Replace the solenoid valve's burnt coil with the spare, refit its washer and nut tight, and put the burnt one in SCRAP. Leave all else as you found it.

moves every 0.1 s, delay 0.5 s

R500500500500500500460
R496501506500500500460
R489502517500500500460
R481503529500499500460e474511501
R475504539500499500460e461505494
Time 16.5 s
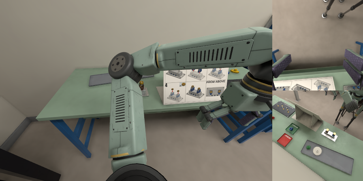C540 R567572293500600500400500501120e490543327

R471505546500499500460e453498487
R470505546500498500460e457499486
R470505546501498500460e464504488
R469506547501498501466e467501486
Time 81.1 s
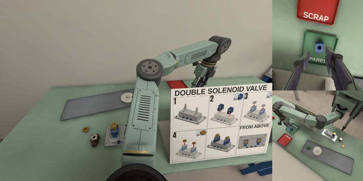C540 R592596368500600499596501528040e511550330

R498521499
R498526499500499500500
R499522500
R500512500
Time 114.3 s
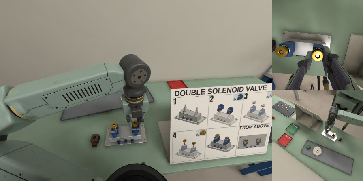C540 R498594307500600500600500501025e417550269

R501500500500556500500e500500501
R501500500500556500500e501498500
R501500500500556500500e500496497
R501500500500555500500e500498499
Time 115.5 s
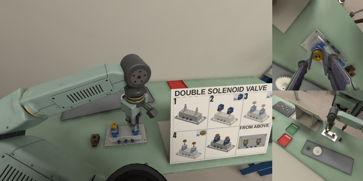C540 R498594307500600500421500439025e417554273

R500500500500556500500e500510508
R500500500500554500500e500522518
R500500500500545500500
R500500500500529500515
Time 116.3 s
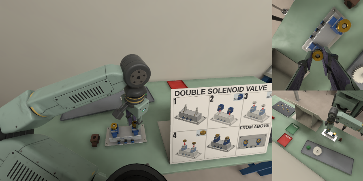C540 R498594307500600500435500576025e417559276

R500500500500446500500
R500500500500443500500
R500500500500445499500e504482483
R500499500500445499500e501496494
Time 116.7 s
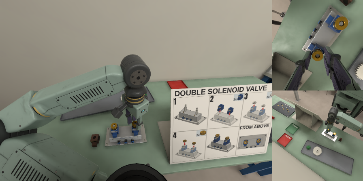C540 R498594308500600500424500565033e417557275

R500500501500445500500e500500500
R500500500500444500500e500501501
R500500500501444500500e499503501
R500500500501445500500e499501499
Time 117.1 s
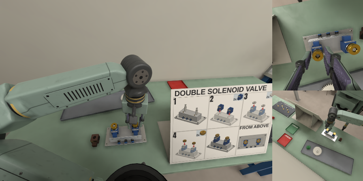C540 R498594308499600500401499488033e419544265

R500500500500445500500e500501500
R500500499500445500500e499503501
R500500500500444500500e500498498
R500500500500445500500e500498498
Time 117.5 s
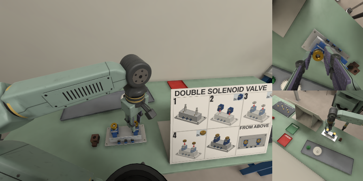C540 R498594308500600500442500419033e419544265

R500500500500444500500e498502500
R500500500500444500500e498501499
R500500500500445500500e500498498
R500500500500445500500e499501500
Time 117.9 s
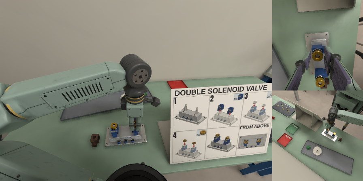C540 R498594307500600500521500402033e419544264

R499500500500445500500e499504502
R499500500500446500500e500500499
R500500500500456500500e501497498
R501500500500468500500e500499500
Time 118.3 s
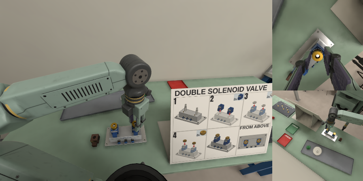C540 R498594307500600500581500442033e419544264

R500500500500483500500
hold
hold
R500500500500500500500
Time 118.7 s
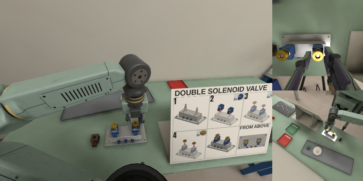C540 R498594307500600500597500523033e419544264

R500500500500502500488
R500500500500514500500
R500500500500528500500e495521517
R500500500500542500500
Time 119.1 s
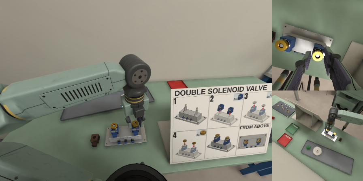C540 R498594307500600500593500538033e419543264

R501500500500550500500e497521518
R501500500500555500500e499510509
R501501500500557500500e499502501
R501500500500557500500e499503502
R501500500500556500500e500501502
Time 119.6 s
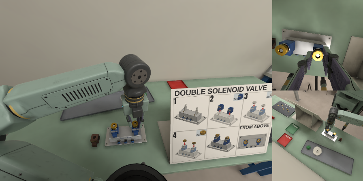C540 R498594307500600500599500510026e417551270

R501500500500556500500e500501502
R501501500500555500500e499501500
R501500500500555500500e500498499
R501500500500556500500e500496497
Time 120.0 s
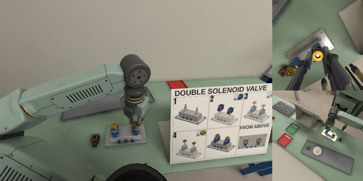C540 R498594307500600500576500435025e417554273

R501501500500555500500e500499499
R501500500500555500500e500499499
R501500500499556500500e499502502
R500500500499555500500e500500501
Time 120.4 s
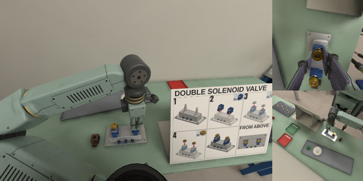C540 R498594308500600500513500401025e417555273

R500500500500555500500e500501501
R500500500500556500500e500501501
R500500500500556500500e500499499
R500500500500556500500e500496497
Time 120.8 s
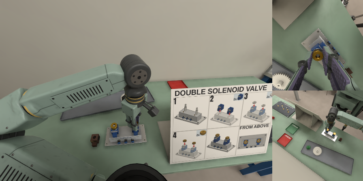C540 R498594308500600500435500424025e417554273

R500500500500555500500e500508507
R500500500500554500500
R500500500500544500500e501526521
R500500500500529500515
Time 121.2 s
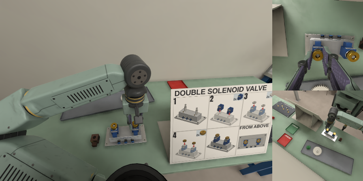C540 R498594307500600500400500497025e417555273

R500500501500502500508
R500500501500478500500
R500500500500460500500e499473478
R500500499500449500500
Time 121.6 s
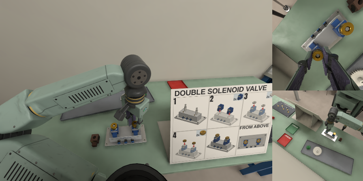C540 R498594307500600500436500577025e417562279

R500500500500444500500e503462469
R500500500500445499500
R500500500500444499500e504480482
R500500500501444500500e501494494
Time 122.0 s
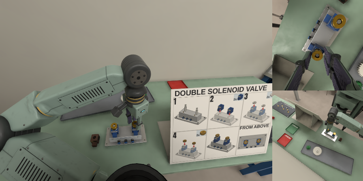C540 R498594308499600500431500573033e417558276

R500500501501445500500e499502500
R500500500500444500500e499504502
R500500500500445500500e499501500
R500500500500444500500e499501500
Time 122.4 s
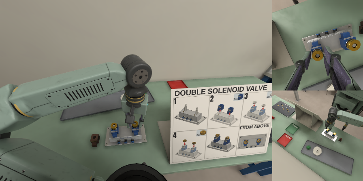C540 R498594308500600499400500498033e419544265

R500500500500445500500e500497497
R500500500500444500500e499498497
R500500499500444500500e499502500
R500500499500445500500e499501499
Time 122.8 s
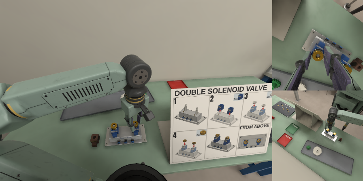C540 R498594308500600500426500433033e419544265

R500500500500444500500e500499498
R500500500500444500500e499501500
R500500500500445500500e499503502
R499500500500444500500e500500500
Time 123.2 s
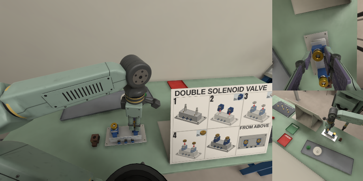C540 R498594308500600500510500401033e419544265

R499500500500444500500e501500500
R500500500500446500500e500502502
R500500500500455500500e500502502
R500499500500470500488
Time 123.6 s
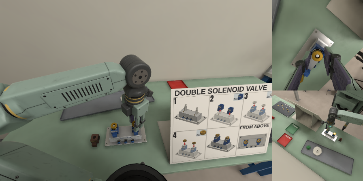C540 R498594307500600500581500441033e419544264

R500500500500496500500
R500500500500522500500
R500500500500541500500e494530524
R500500500500552500500e496527522
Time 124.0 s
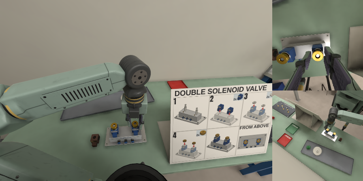C540 R498594307500600500599500517033e419545265

R501500500500555500500e498516513
R501500500500557500500e499506505
R501500500500556500500e500502503
R501500500500556500500e500500501
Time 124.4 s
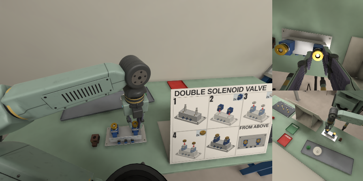C540 R498594307500600500599500510026e417550269

R501500500500556500500e500499499
R501500500500556500500e499501500
R501500500500556500500e500498499
R501500500500556500500e500502502
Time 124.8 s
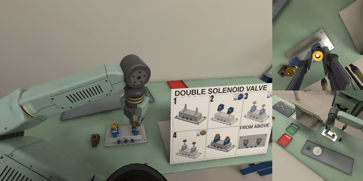C540 R498594307500600500582500443025e417554272

R501500500499555500500e499502502
R501500500499556499500e500499499
R501500500500555499500e500498498
R501500500500557500500e500499500
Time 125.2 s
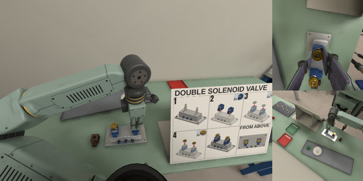C540 R498594307500600500513500401025e417554273

R501500500500556500500e500498499
R501500500500555500500e500500500
R500500500500556500500e500499499
R500500500500556500500e499506504
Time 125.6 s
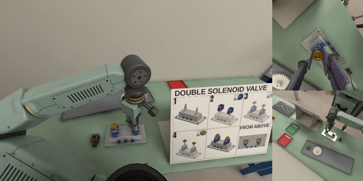C540 R498594308500600500436500423025e417554273

R500500500500556500500e499508506
R500500500500554500500e500515512
R500500500500545500500
R500500500500532500500e501520515
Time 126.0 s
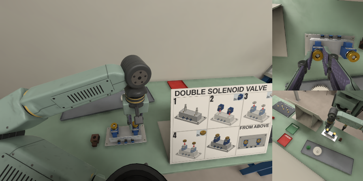C540 R498594308499600500400499506025e417554273

R500500500500517500500
hold
hold
R500500500500486500514
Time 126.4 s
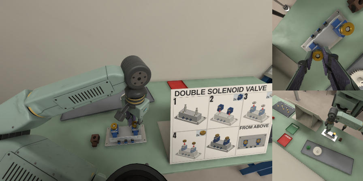C540 R498595307500600500429499571025e417558276

R500500501500470500508e499479484
R500500500500458500500
R500500500500449500500e502464472
R500500500500445499500
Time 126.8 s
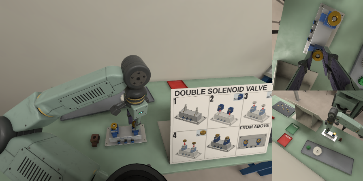C540 R498594307500600500454499589025e417563280

R500499500500443499500e505472477
R500499500500444499500e503489490
R500500500500445500500e500496495
R500500500500445500500e500499498
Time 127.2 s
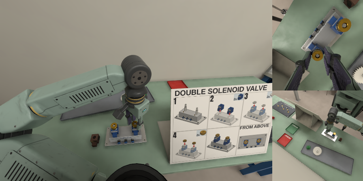C540 R498594308499600500424499565033e417556274

R500500500500444500500e500498498
R500500500500445500500e500499499
R500500500500444500500e499502500
R500500500500444500500e498504501
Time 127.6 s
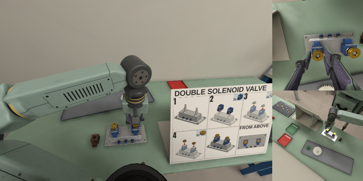C540 R498594307500600500402500478033e419544265

R499500500500444500500e499501499
R499500500500444500500e499501499
R500500500500443500500e499503501
R500500500500444500500e501499499
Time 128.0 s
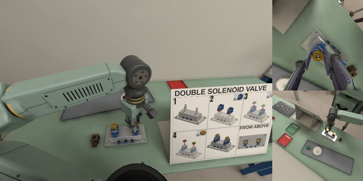C540 R498594307500600499450500413033e419544265

R500500500500445500500e501498498
R500500499500443500500e501497498
R500500500500444500500e500499499
R500500500500444500500e500501501
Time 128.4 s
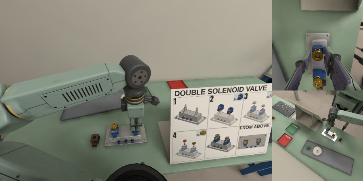C540 R498594307500600500520500402033e419544265

R500500500500447500500e500504504
R500500500500455500500e501498499
R500500500500470500467e502497499
R500500500500494501500
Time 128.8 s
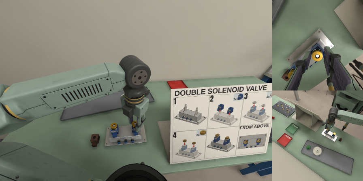C540 R498594307501600500591499460033e419544264

R500500500500517500500
R500500500500532500500e494525518
R500500500500541500500
R501500500500544500500e497518514
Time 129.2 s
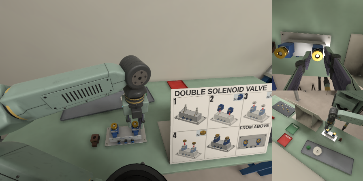C540 R498594307500600500596500529033e419544264

R501500500500543500500e499508507
R501500500500544500500e499503502
R501500500500544500500e500497498
R501500500500544500500e500499499
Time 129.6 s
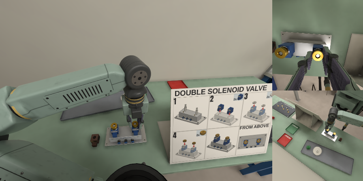C540 R498594307500600500600500501025e417552271

R501500500499544500500e499503503
R501500500499545500500e500501502
R501500500500544500500e500497498
R501500500500544500500e500500500
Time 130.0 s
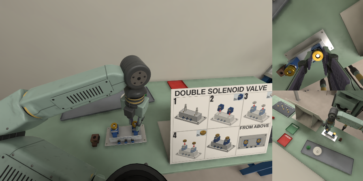C540 R498594307500600500580500440025e417554272

R501500500500544500500e500500500
R501500500499544500500e500500502
R501500500499544500500e500499501
R501500500499544500500e499498499
